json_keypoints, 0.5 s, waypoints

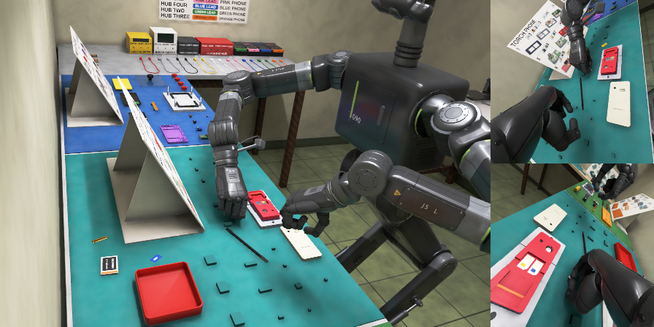R 433 -5 0, 0 1 -100, 4 100 1, 0, tips 18 38 105, 19 54 107, 6 43 68, -10 40 60, -21 40 55. L 379 216 108, 0 -1 -100, -65 76 0, 4, tips 17 -33 107, 18 -61 108, 6 -43 74, -10 -40 66, -21 -39 59. Base. Camera 815 792 634, -39 -79 -47, -92 38 12
{"right": {"points": [432.9, -6.1, 120.4, 432.4, -15.4, 0.4, 433.1, 4.6, 0.5], "thumb": [17.8, 37.7, 105.1], "index": [19.0, 54.1, 106.5], "middle": [6.5, 43.3, 67.6], "ring": [-9.8, 40.2, 60.2], "little": [-21.0, 39.6, 54.8]}, "left": {"points": [379.3, 217.1, 228.3, 371.7, 225.6, 108.3, 387.1, 207.4, 108.4], "thumb": [17.5, -33.3, 106.6], "index": [17.9, -60.7, 108.1], "middle": [6.2, -43.4, 74.1], "ring": [-9.7, -40.0, 65.8], "little": [-21.5, -39.2, 59.4]}, "base": [0.0, 0.0, 0.000]}

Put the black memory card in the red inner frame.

{"right": {"points": [433.2, -5.5, 119.1, 432.7, -15.0, -1.0, 433.4, 5.0, -0.9], "thumb": [17.5, 33.6, 107.1], "index": [18.1, 59.6, 107.5], "middle": [6.4, 43.5, 74.1], "ring": [-9.8, 40.3, 65.7], "little": [-21.0, 39.1, 58.9]}, "left": {"points": [379.3, 217.0, 228.2, 371.8, 225.6, 108.2, 387.1, 207.4, 108.3], "thumb": [17.5, -33.0, 106.5], "index": [17.3, -60.7, 108.0], "middle": [6.2, -43.4, 74.2], "ring": [-9.8, -40.3, 65.6], "little": [-21.4, -39.3, 58.8]}, "base": [0.0, 0.1, 0.000]}
